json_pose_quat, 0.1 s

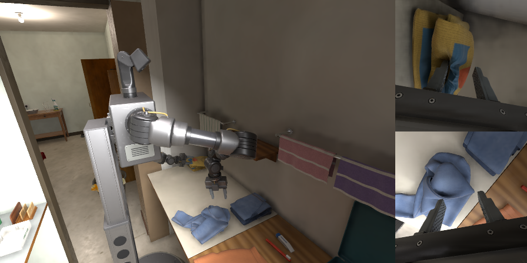R 418 -177 182, 17 1 -98, 80 -59 13, 60. L 504 493 73, 96 6 -28, 28 2 96, 45. Base. Camera 0 -971 874, 34 88 -33, 92 -38 -5
{"right": {"position": [0.418, -0.177, 0.182], "rotation": [0.033, 0.887, 0.453, 0.080], "gripper": 0.060}, "left": {"position": [0.504, 0.493, 0.073], "rotation": [0.410, 0.548, 0.582, 0.439], "gripper": 0.045}, "base": [0.000, 0.000, 0.000]}

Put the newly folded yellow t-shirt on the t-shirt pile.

{"left": {"position": [0.494, 0.493, 0.075], "rotation": [0.409, 0.545, 0.585, 0.440], "gripper": 0.048}}
